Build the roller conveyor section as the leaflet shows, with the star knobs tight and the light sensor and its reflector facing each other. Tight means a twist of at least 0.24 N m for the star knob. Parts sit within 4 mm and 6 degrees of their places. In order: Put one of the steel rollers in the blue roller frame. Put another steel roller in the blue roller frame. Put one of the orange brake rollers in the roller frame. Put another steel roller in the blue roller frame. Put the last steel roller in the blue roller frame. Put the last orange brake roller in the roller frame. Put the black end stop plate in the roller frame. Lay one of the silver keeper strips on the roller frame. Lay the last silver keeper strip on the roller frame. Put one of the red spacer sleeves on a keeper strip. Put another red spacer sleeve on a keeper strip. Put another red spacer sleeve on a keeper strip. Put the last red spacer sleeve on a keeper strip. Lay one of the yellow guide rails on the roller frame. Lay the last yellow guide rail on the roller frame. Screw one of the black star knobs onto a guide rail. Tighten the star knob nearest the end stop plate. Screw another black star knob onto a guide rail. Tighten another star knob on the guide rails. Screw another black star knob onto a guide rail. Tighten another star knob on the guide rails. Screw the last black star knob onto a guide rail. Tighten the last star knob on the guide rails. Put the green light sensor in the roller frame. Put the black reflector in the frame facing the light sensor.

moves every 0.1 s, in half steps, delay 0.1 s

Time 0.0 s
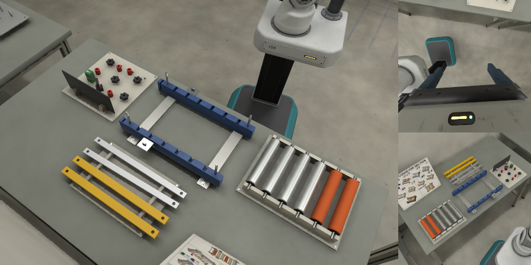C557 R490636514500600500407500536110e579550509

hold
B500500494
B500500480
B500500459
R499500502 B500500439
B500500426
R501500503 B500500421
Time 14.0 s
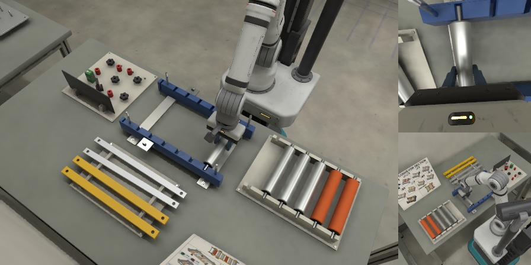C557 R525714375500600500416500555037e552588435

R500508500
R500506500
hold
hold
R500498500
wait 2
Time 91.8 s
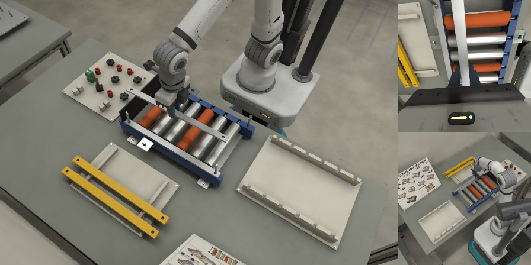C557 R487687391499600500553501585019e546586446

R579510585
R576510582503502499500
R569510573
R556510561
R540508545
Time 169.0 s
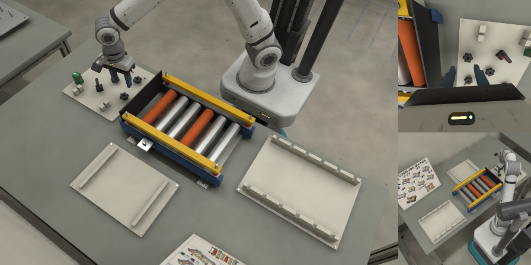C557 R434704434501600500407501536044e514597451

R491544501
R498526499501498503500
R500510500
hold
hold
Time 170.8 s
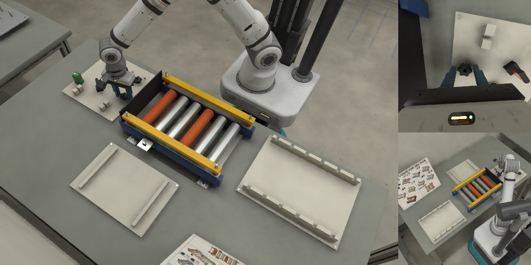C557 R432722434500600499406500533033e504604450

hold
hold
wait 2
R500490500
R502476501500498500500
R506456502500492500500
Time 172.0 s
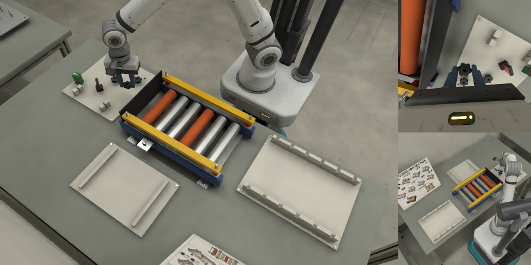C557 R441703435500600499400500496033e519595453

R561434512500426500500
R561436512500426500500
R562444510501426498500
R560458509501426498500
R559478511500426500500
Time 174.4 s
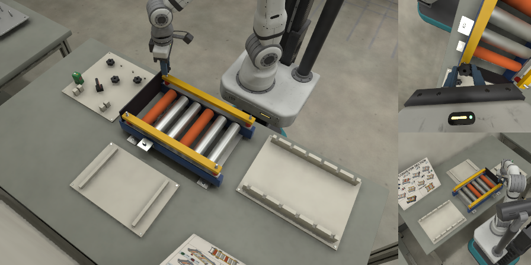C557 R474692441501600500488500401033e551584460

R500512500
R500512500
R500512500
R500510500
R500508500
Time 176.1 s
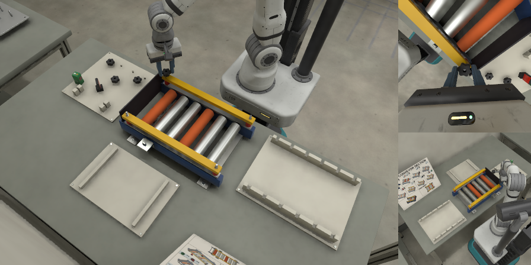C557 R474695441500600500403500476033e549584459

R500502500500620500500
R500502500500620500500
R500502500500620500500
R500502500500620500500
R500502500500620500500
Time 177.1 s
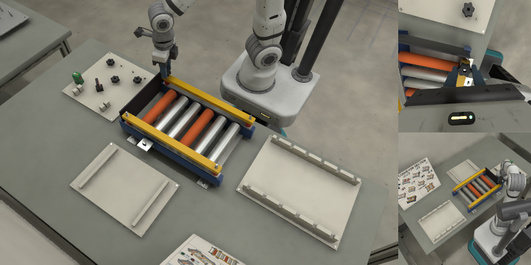C557 R474696441500600500536500593033e549584459

R500502500500620500500
R500502500500620500500
R500502500500620500500
R500502500500620500500
R500502500500620500500
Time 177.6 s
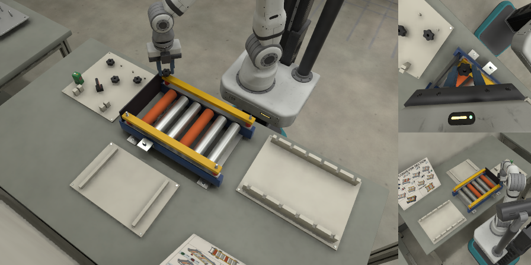C557 R474696441500600500600500500033e549584459

R500502500500620500500
R500502500500622500500
R500502500500614500500
R500502500500572500500
hold
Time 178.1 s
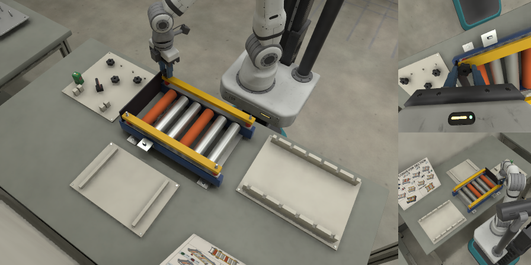C557 R474696441500600500557500418033e549584459

R500502500500506500500
hold
hold
R500502500500498500510
R500502500500490500500
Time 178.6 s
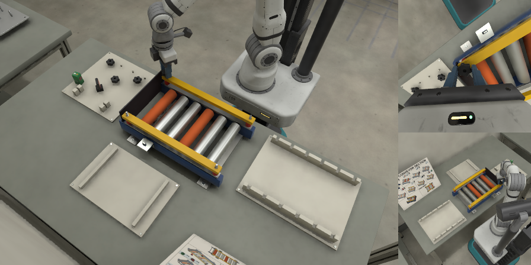C557 R474696441500600500547500412033e549584459

R500502500500450500500
R500502500500406500500
R500500500500384500500
R500500500500380500500
R500500500500380500500
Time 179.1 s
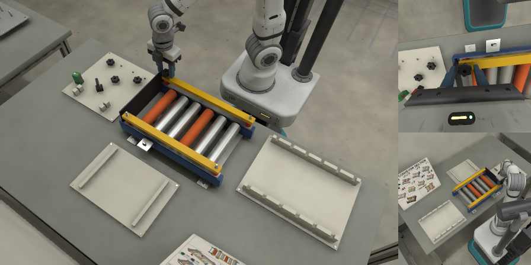C557 R474696441500600501587500451043e549584459

R500500500500380500500
R500498500500380500500
R500498500500380500500
R500500500500380500500
R500500500500380500500
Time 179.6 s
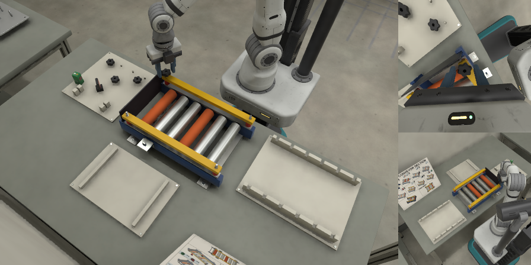C557 R474696441500600500576500565043e549584459

R500500500500380500500
R500500500500380500500
R500500500500380500500
R500498500500380500500
R500498500500380500500
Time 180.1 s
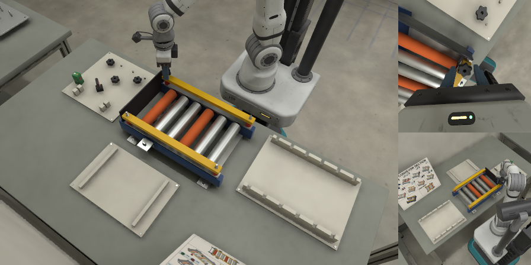C557 R474696441500600499476500597043e549584459

R500500500500380500500
R500500500502380501500
R500500500502380501500
R500500500500380500500
R500500500500380500500
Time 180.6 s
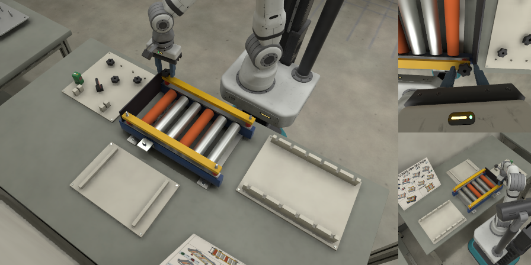C557 R474696441500600500403500522043e549584459

R500500500500380500500
R502498501500378500500
R500498500500380500500
R500500500500380500500
R500500500500380500500
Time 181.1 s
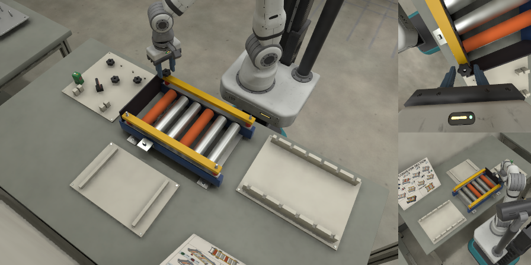C557 R474696441501600500428500430043e549584459

R500500500500388500500
R500500500500428500500
R500500500
hold
hold
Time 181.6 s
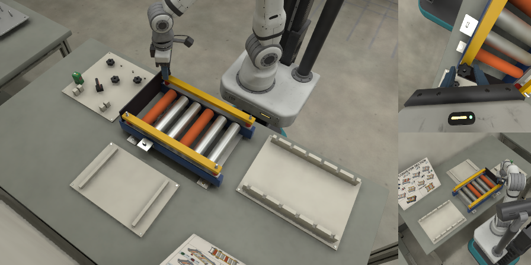C557 R474696441501600500496500400043e549584459

R500500500499502502479
R500500500500510500500
R500498500500550500500
R500500500500594500500
R500500500500616500500
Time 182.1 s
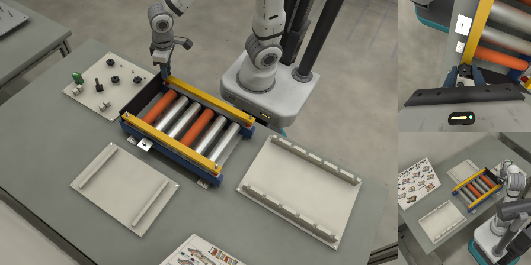C557 R474696441500600500462500408034e549584459

R500500500500620500500
R500500500500620500500
R500500500500620500500
R500500500500620500500
R500500500500620500500
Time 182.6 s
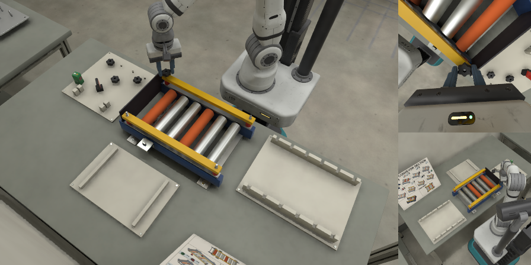C557 R474696441500600500400500493033e549584459

R500500500500620500500
R500500500500620500500
R500500500500620500500
R500500500500622500500
R500500500500622500500
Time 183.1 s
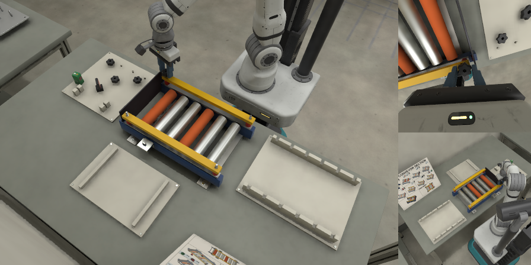C557 R474696441500600500439500580033e549584459

R500500500500620500500
R500500500500620500500
R500500500500620500500
R500500500500620500500
R500500500500620500500
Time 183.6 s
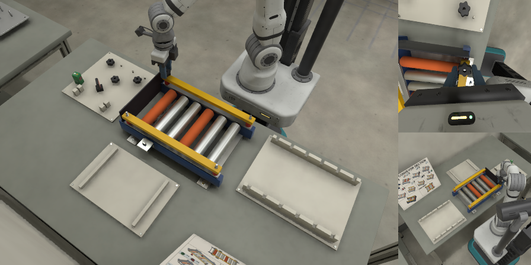C557 R474696441500600500544500590033e549584459

R500500500500620500500
R500500500500620500500
R500500500500620500500
R500500500500622500500
R500500500500622500500
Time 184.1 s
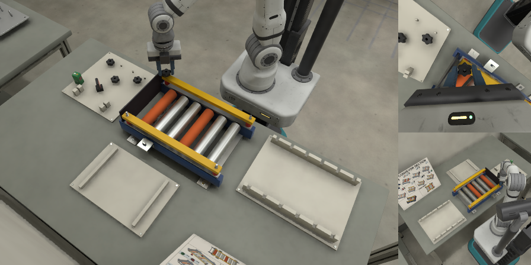C557 R474696441500600500599500489033e549584459

R500500500500620500500
R500500500500620500500
R500500500500612500500
R500500500500572500500
hold
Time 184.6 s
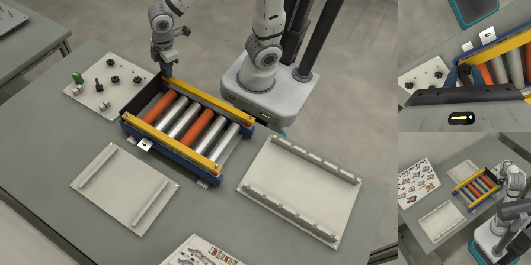C557 R474696441500600500548500412033e549584459

R500500500500504500500
hold
R500500500500500500510
hold
R500500500500490500500
R500500500500448500500
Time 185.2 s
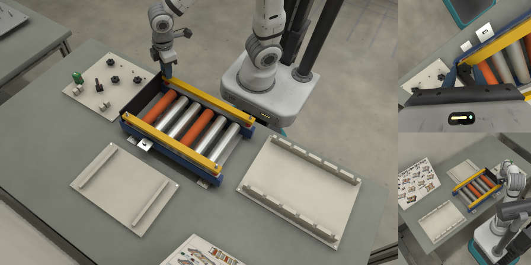C557 R474696441500600500549500413043e549584459

R500500500500406500500
R500500500500386500500
R500500500500380500500
R500500500500380500500
R500500500500380500500
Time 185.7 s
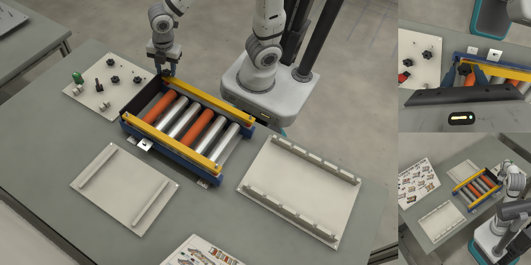C557 R474696441500600501598500482043e549584459

R500498500500380500500
R500498500500380500500
R500500500500380500500
R500500500500380500500
R500500500500380500500
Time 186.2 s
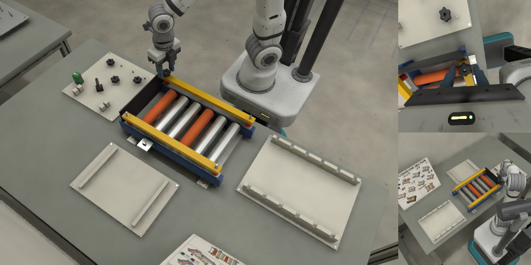C557 R474696441499600500551500586043e549584459

R500500500500380500500
R500500500500380500500
R500500500500380500500
R500500500502380501500
R500500500502380501500
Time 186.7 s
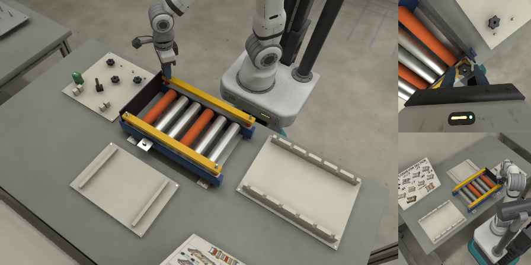C557 R474696441500600500446500584043e549584459

R500500500500380500500
R500498500500380500500
R500498500500380500500
R500500500500378500500
R499500502500380500500
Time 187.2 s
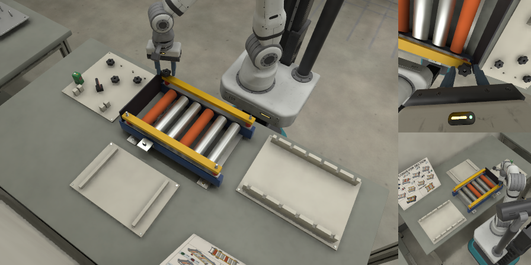C557 R474696441500600499400500501043e549584459

R499500502500380500500
R502500501500380500500
R500500500500380500500
R500500500500380500500
R500500500499388502500
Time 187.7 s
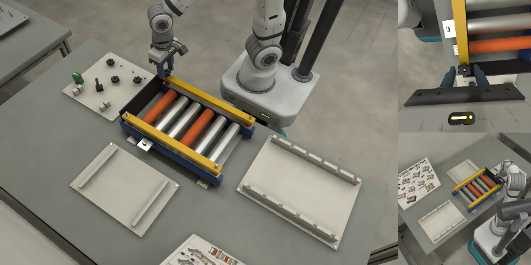C557 R474696441501600500455500411043e549584459

R500500500499428502500
hold
R500500500500496500500
hold
R500500500500500500478
R500500500500502500500
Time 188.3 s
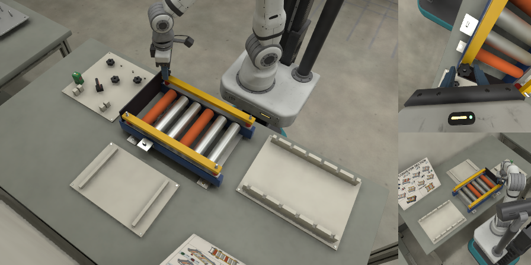C557 R474696441500600500496500400043e549584459

R500500500500510500500
R500498500500550500500
R500498500500594500500
R500500500500616500500
R500500500500620500500
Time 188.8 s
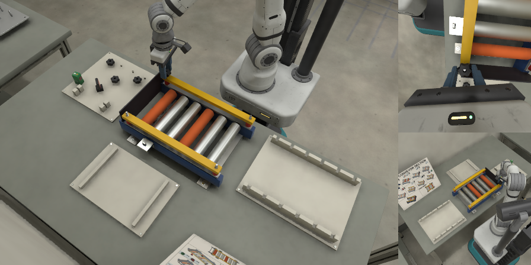C557 R474696441500600500443500418033e549584459

R500500500500622500500
R500500500500622500500
R500500500498620499500
R500500500498620499500
R500500500500620500500
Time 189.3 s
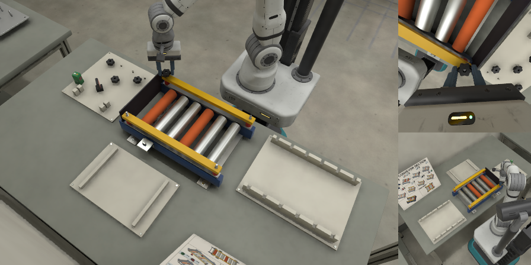C557 R474696441500600499401500515033e549584459

R500500500500620500500
R500500500500620500500
R500500500500620500500
R500500500500622500500
R500500500500622500500
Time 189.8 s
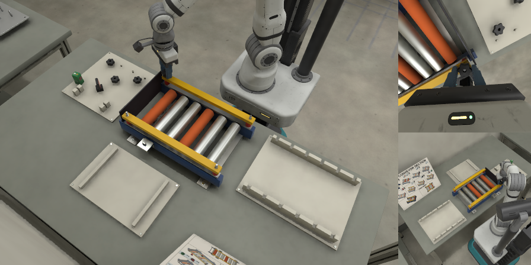C557 R474696441500600500469500595033e549584459

R500500500500620500500
R500500500500620500500
R500500500500620500500
R500500500500620500500
R500500500500620500500
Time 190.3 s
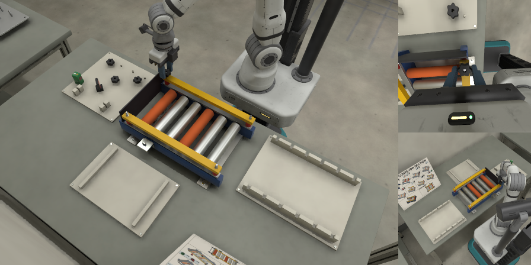C557 R474696441500600501563500578033e549584459

R500500500500620500500
R500500500500622500500
R500500500499622502500
R500500500499620502500
R500500500500620500500
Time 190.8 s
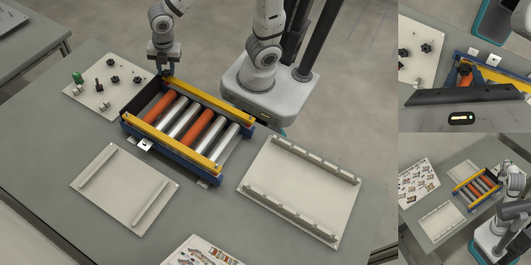C557 R474696441500600501598500478033e549584459

R500500500500620500500
R500500500500612500500
R500500500500572500500
R500500500500528500500
hold
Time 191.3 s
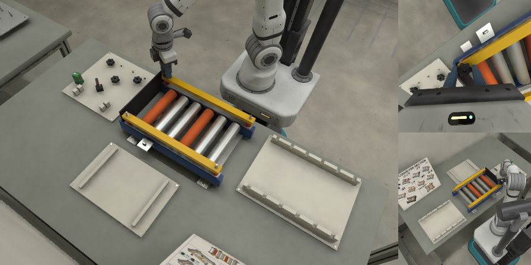C557 R474696441501600500546500411033e549584459

hold
R500500500500498500510
R500500500500490500500
R500500500500450500500
R500498500500406500500
R500498500500384500500
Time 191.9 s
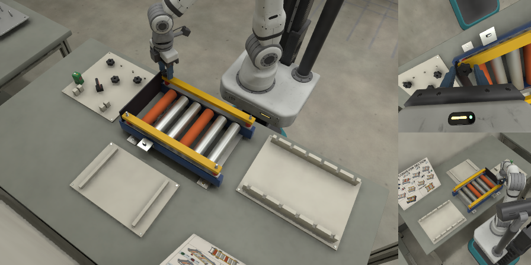C557 R474696441501600500574500433043e549584459

R500500500500380500500
R500500500500380500500
R500500500500380500500
R500500500500380500500
R500500500500380500500
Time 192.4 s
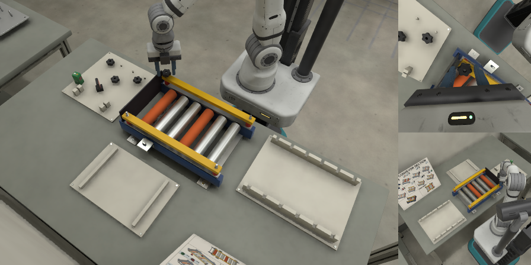C557 R474696441500600501593500536043e549584459

R500500500500380500500
R500500500500380500500
R500500500500380500500
R500498500500380500500
R500498500500380500500
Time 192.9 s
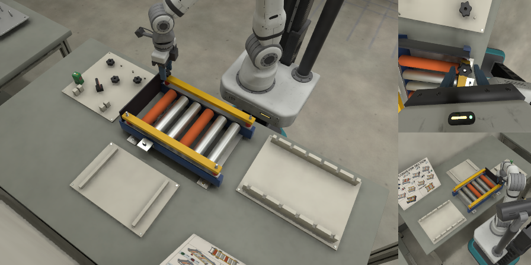C557 R474696441499600500510500599043e549584459

R500500500500380500500
R500500500500380500500
R500500500500380500500
R500500500500378500500
R500500500500378500500
